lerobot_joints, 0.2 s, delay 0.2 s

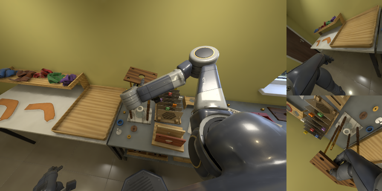R joints 33 102 -104 116 41 -100 -57, 519 -234 428, 80 -58 13, 15 -1 -99, 5, tips 14 37 125, 20 57 125, 4 56 125, -13 55 121, -28 53 109. L joints 69 -40 -16 133 21 -62 -48, 298 296 175, 12 4 -99, -95 -28 -13, 96, tips 15 12 123, 21 -106 124, 4 -106 125, -13 -107 122, -28 -104 102. Torso joints 680. Base. Head -26 46. Camera 106 -35 783, 63 -30 -72, -44 -90 0
{"right_j1.pos": 32.6, "right_j2.pos": 102.3, "right_j3.pos": -104.3, "right_j4.pos": 115.6, "right_j5.pos": 40.7, "right_j6.pos": -100.3, "right_j7.pos": -57.2, "right_grip.pos": 5, "right_thumb_x.pos": 14.2, "right_thumb_y.pos": 37.3, "right_thumb_z.pos": 124.7, "right_index_x.pos": 19.8, "right_index_y.pos": 57.3, "right_index_z.pos": 125.5, "right_middle_x.pos": 3.9, "right_middle_y.pos": 56.3, "right_middle_z.pos": 125.1, "right_ring_x.pos": -12.9, "right_ring_y.pos": 54.9, "right_ring_z.pos": 121.2, "right_little_x.pos": -27.8, "right_little_y.pos": 52.8, "right_little_z.pos": 109.1, "left_j1.pos": 69.4, "left_j2.pos": -39.9, "left_j3.pos": -16.1, "left_j4.pos": 133.4, "left_j5.pos": 21.3, "left_j6.pos": -62.0, "left_j7.pos": -48.0, "left_grip.pos": 100, "left_thumb_x.pos": 15.0, "left_thumb_y.pos": 12.0, "left_thumb_z.pos": 123.1, "left_index_x.pos": 21.1, "left_index_y.pos": -105.7, "left_index_z.pos": 124.2, "left_middle_x.pos": 4.0, "left_middle_y.pos": -106.2, "left_middle_z.pos": 125.3, "left_ring_x.pos": -12.5, "left_ring_y.pos": -106.9, "left_ring_z.pos": 121.6, "left_little_x.pos": -28.2, "left_little_y.pos": -104.4, "left_little_z.pos": 102.2, "t1.pos": 680.2, "forward.pos": 0.0, "left.pos": 0.0, "turn_left.pos": 0.0, "pan.pos": -25.8, "tilt.pos": 45.7}

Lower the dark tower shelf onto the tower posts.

{"right_j1.pos": 24.9, "right_j2.pos": 101.0, "right_j3.pos": -108.6, "right_j4.pos": 112.8, "right_j5.pos": 41.1, "right_j6.pos": -105.5, "right_j7.pos": -59.1, "right_grip.pos": 0, "right_thumb_x.pos": 13.6, "right_thumb_y.pos": 59.6, "right_thumb_z.pos": 115.7, "right_index_x.pos": 19.7, "right_index_y.pos": 44.1, "right_index_z.pos": 120.5, "right_middle_x.pos": 4.2, "right_middle_y.pos": 49.3, "right_middle_z.pos": 121.9, "right_ring_x.pos": -12.1, "right_ring_y.pos": 53.9, "right_ring_z.pos": 120.9, "right_little_x.pos": -27.3, "right_little_y.pos": 52.6, "right_little_z.pos": 108.7, "left_j1.pos": 69.4, "left_j2.pos": -39.9, "left_j3.pos": -16.0, "left_j4.pos": 133.4, "left_j5.pos": 21.5, "left_j6.pos": -62.1, "left_j7.pos": -48.1, "left_grip.pos": 100, "left_thumb_x.pos": 15.0, "left_thumb_y.pos": 12.0, "left_thumb_z.pos": 123.1, "left_index_x.pos": 21.1, "left_index_y.pos": -105.7, "left_index_z.pos": 124.2, "left_middle_x.pos": 4.0, "left_middle_y.pos": -106.2, "left_middle_z.pos": 125.3, "left_ring_x.pos": -12.6, "left_ring_y.pos": -106.9, "left_ring_z.pos": 121.5, "left_little_x.pos": -28.2, "left_little_y.pos": -104.4, "left_little_z.pos": 102.2, "t1.pos": 680.4, "forward.pos": 0.0, "left.pos": 0.0, "turn_left.pos": 0.0, "pan.pos": -25.7, "tilt.pos": 45.7}
